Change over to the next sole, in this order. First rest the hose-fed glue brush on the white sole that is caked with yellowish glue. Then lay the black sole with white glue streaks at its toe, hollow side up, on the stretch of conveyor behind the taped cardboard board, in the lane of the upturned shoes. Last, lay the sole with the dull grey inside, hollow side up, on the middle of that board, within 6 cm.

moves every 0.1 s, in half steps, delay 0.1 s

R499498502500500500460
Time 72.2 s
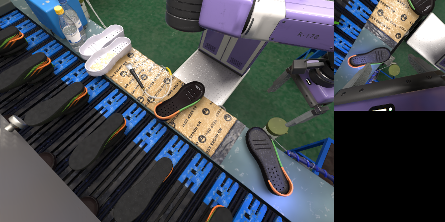C565 R595621306497600498481501598110e517559337

R491496491502504501460
R475496473502510501460
R453498458504518502473
R430500452505526503500e477502511
R411502465505532504500e462500520
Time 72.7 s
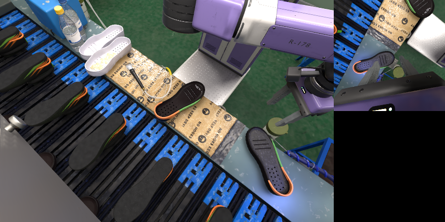C565 R585621298496600502495498600060e513560339

R400506486504534506500e445498532
R397510511504534506500e437498541
R401512533502532505500e430498549
R405514548502530505500e429494557
R408514559501526507500
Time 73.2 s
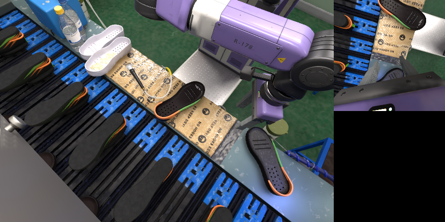C565 R557625302493600507526495596060e496559351

R413514563501524507500
R416514566502524505500e439498569
R418516570504524506500e444494573
R419516573503522508500e451496572
R421516573503520508500e453496577
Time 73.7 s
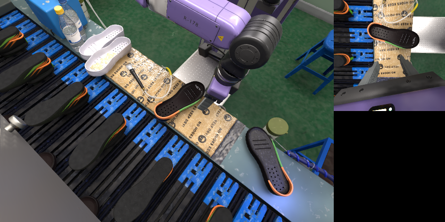C565 R534630321488599510547497588060e479559371

R421516573503520508500e456498579
R422516572503522508500e463498580
R422518572505522509500e466500581
R421518573505522509500e473500580
R420518571505522509500e477498582
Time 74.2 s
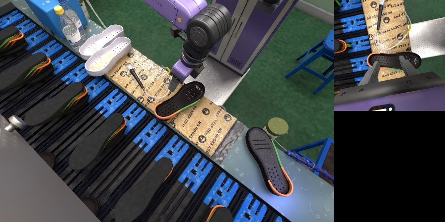C565 R512636341484597516565499576060e468559395

R416518566506522510500
R413520563508524511500
R410522555512526512500
R406524544514528513500e495502533
R414534537513524510500e496508522
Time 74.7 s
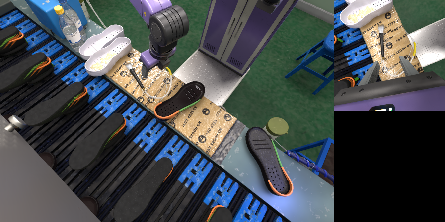C565 R487642357480594529581500558060e465560412

R428550535512518508500e492522516
R451556530508510506500
R473548525
R490530517501500503500
R498512508
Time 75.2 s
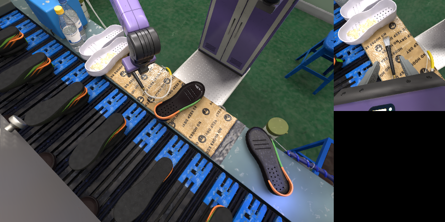C565 R475655365479591537586499551060e463567416

hold
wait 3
R501496498
R501494498
hold
hold
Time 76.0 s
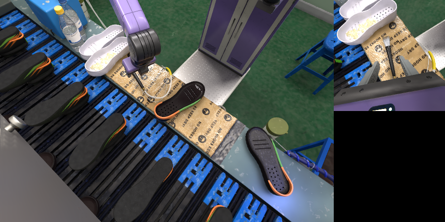C565 R475655365478591537586500551060e463567416

R500500504500500500485
R496516514502498501500
R490536522504498502500
R491554520
R493562514501498503500
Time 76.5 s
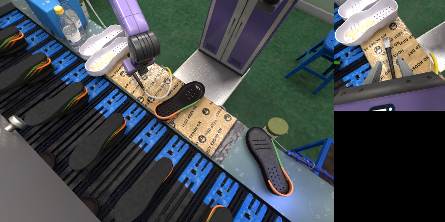C565 R474661368478590538586500552045e462572418

R498550508e496528494
R501532503e498516495
R500516500e499508497
hold
hold
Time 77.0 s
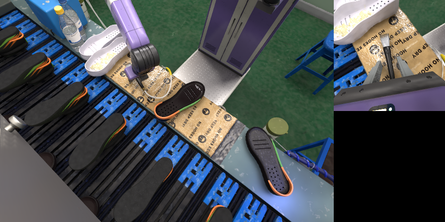C565 R473671369476589538585500552045e461576416

R502496501500500500460
R502498501500500500460
R502498501500500500460
R500498500500500500460
R500498500500500500479
hold
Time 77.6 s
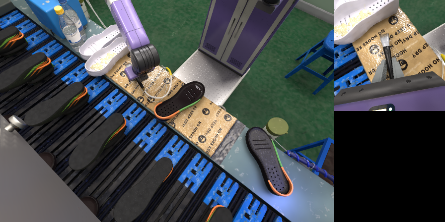C565 R473671369476589538585500552018e461576416

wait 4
R502494501
R502482501e499486502
R500468500e499470502
R500456500e499460502
R502446501e501452503
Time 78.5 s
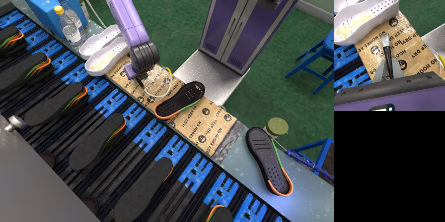C565 R473667369477589538585500552017e461571417

R502450501e501454503
R502462501e499466502
R500460500e500464500
R500462500e500462500
R503464499e500466500
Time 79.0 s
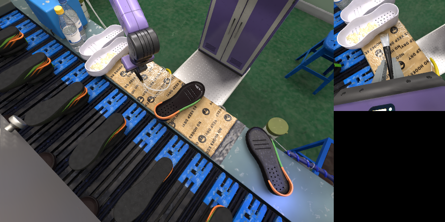C565 R473655369476589538585500552017e461559417

R502466501e500470500
R502466501e500468500
R500468500e500468500
R500470500e500470500
R502474501e497474501
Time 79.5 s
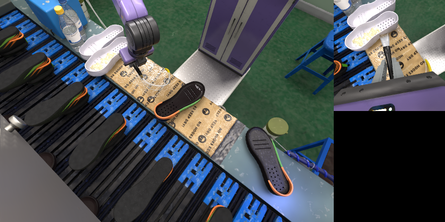C565 R473646369476589538585500552017e461551417

Re498484499
hold
hold
hold
hold
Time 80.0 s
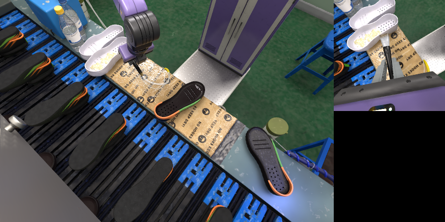C565 R473644369476589538585500552017e461549416

R489492504498492499500
R478490509497482496500
R469488514495474496500
R465486519495468496500
R462486520495464496500
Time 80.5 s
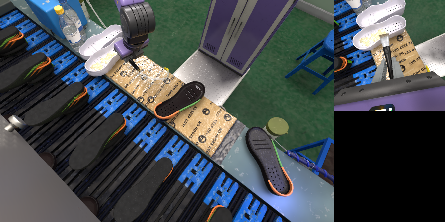C565 R466642372473591531574499568017e462545426

R462486520495462496500
R462488520496462498500e512474554
R465488519496464498500e515470553
R466490520497464496500e517476554
R468492520500462496500e517482554
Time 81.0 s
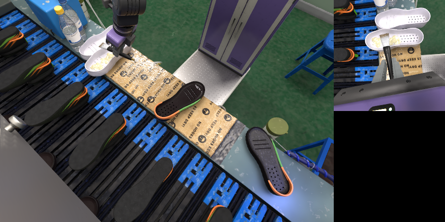C565 R456640378467593517545500589017e465539442

R471492519499462497500
R474494519499462497500
R474494519499462497500
R475496519498464499500
R478496518500464500500
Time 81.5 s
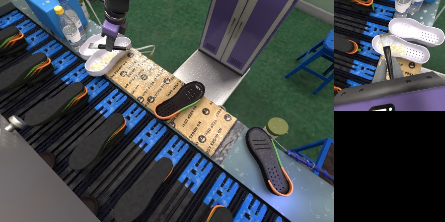C565 R448639383465594504510499599018e471535456

R480498519500462500500
R481498517500462500500
R483500518500462500500
R485502517500462500500e524516553
R487502518497462501500e526522552
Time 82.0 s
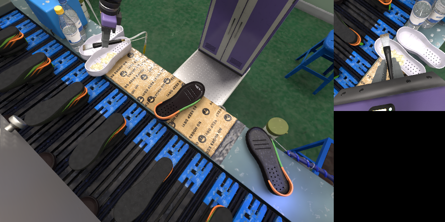C565 R443640388467594492474499596018e477535468

R489502519497464501500e526508543
R491504518499464502500
R492506516499462502500
R494506517498462504500
R494506517496462503500
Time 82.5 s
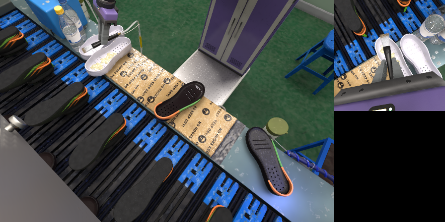C565 R440642393470593479441500581018e484535478

R497506516496464503500
R500506513497472501500
R500504509499480502500
R500502504499490502500
hold
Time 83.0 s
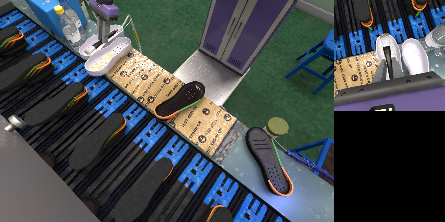C565 R439644396475592470424500565018e487535481

hold
hold
hold
hold
R499518497500498500500
R497540496501496498500
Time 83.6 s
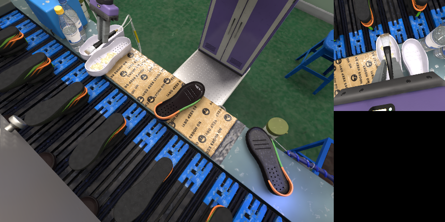C565 R439645396475592470424500565018e486536481

R495558496502496501500
R496568494502496501500
R498562495
R501546498
R502530501
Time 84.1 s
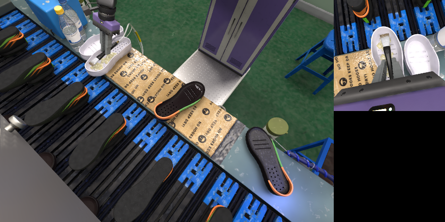C565 R438662395476592470422500563018e482550480

R500520500
hold
R503500499
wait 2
R502496501500500500514
R502494501500500500511
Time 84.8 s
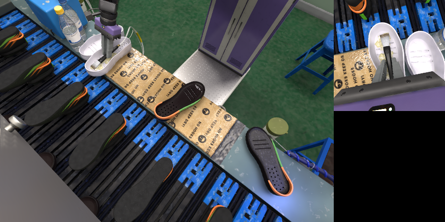C565 R438665395476592470422500563018e481553479

hold
hold
hold
hold
hold
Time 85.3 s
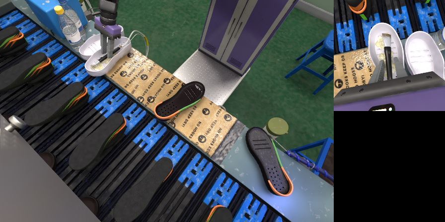C565 R438665395476592470422500563029e482552479

hold
hold
hold
hold
R502476496
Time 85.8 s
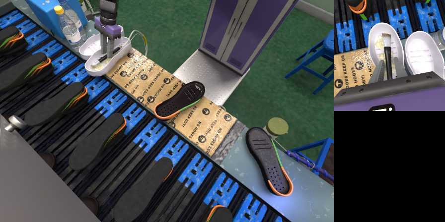C565 R438665395476592470422500563029e482552479

R503450493
R509426486
R517418473499502502540
R532434451499506502540
R545458428497508501540
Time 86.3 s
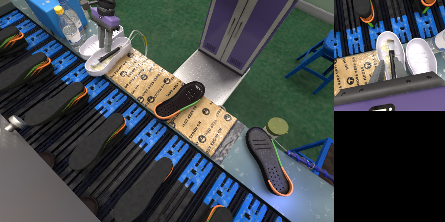C565 R441649390475592470423499564029e482540478

R553480416496510503540
R557494416498512504540
R561498418498512504527
R564498420496510505500
R567498423496510505500
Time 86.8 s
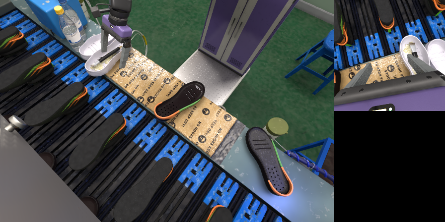C565 R456645368469591471430499572106e471550463

R571498425496510505500
R575498429496508505500
R578498433495508506500
R580498438495506506500
R585498443495506506500
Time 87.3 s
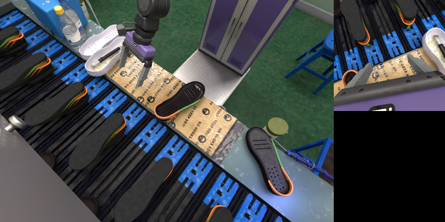C565 R476645348462588470437499577106e462564438

R589498447494504508500
R591500452494502508500
R594500460494502508500
R593502466492502507500
R583518468491500509500
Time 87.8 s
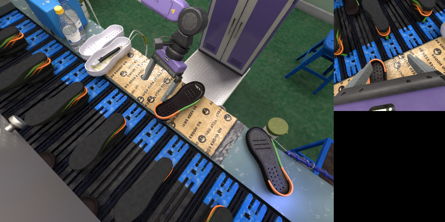C565 R500645334455583466439500579106e464578404

R566534472494498508500
R535542481495498506500
R508542488
R498524495
hold
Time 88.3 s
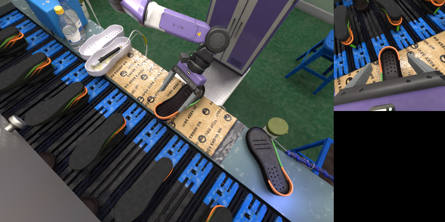C565 R511655328451578462439500579106e469588391

hold
R499498502
hold
hold
R499498502
hold
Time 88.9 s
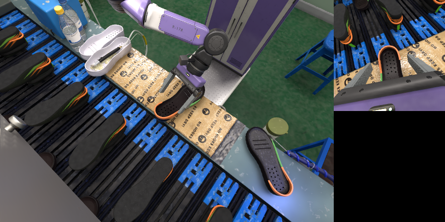C565 R511656328451578462439500579106e469587391

hold
hold
R499518497499504502500
R498538495499508502500
R498548495499508502500
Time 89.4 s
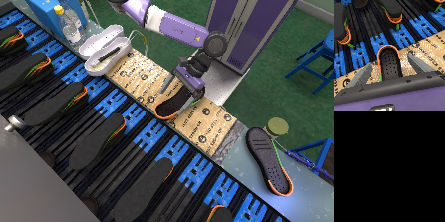C565 R511660328449578463441500581106e471590390

R499552497
R498542499
R500528500
R501514503500502500500
hold
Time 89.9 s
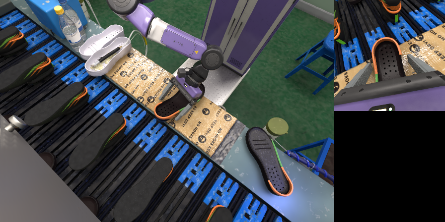C565 R510670327448578464443500582106e473596390

hold
R500496500500500500460
R500496500500500500460
R500498500500500500460
R500498500498500499460
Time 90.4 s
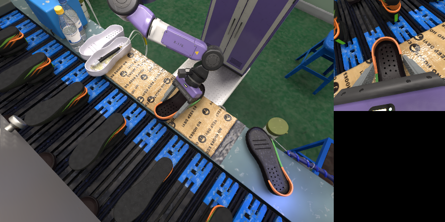C565 R510670327448578464443500582076e473596390

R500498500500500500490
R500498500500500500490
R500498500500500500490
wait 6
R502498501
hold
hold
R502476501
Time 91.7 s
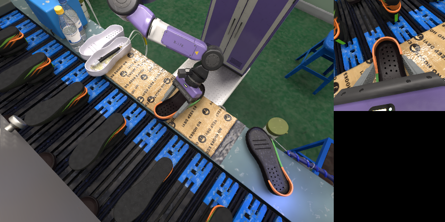C565 R510670327448578464443500582076e473596390

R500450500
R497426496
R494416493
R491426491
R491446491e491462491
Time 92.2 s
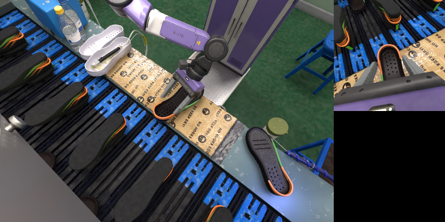C565 R510654326448578464443500582076e470587389

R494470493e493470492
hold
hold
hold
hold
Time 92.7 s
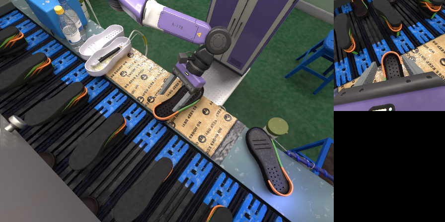C565 R509649325448578464443500582076e469583388

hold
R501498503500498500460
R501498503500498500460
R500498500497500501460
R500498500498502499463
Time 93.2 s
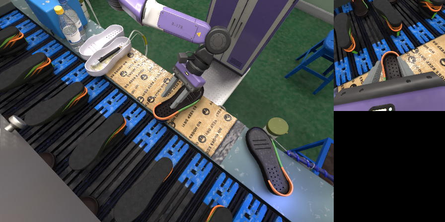C565 R509649325448578464442500582027e469583388

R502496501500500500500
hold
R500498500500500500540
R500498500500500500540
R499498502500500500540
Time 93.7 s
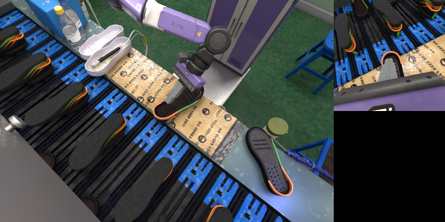C565 R509649325448578464443500582001e469583388

R501498503500500500540
R502498501500500500540
R502498501500500500540
R500496500500500500533
hold
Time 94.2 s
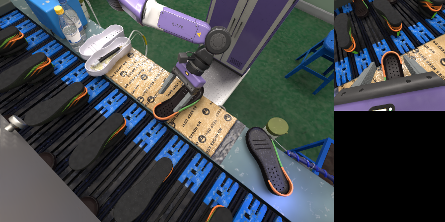C565 R509649325448578464443500582102e469583388

R499500502
R502516505
R504532506
R504552506
R504564506
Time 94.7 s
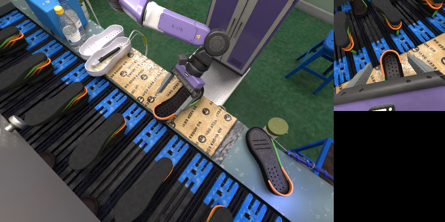C565 R509654326448578464443500582106e470587389

R502562505
R503552504
R502538501
R502524501
R501510503
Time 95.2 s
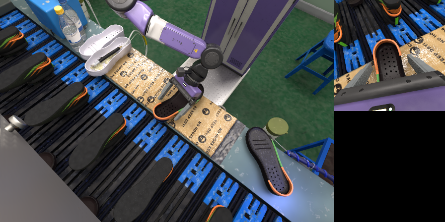C565 R509669326448578464443500582106e472593389

R499502502
hold
R500498500500500500460
R500498500500500500460
R502498501500500500460
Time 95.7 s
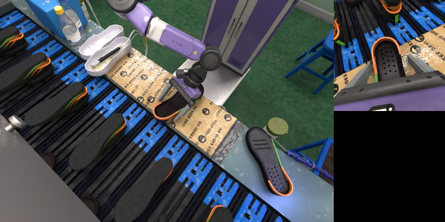C565 R509670326448578464443500582101e472594390

R502496501500500500460
R502498501500500500460
R500498500500500500490
R500498500500500500490
R500498500500500500490
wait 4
R499474502
R500448500
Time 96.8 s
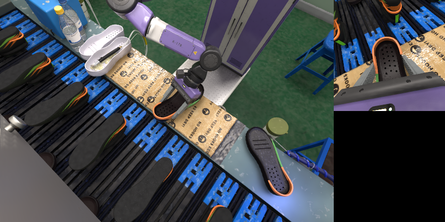C565 R509670326448578464443500582076e472593390

R497426496
R494416495
R491424491
R492444489
R495470496
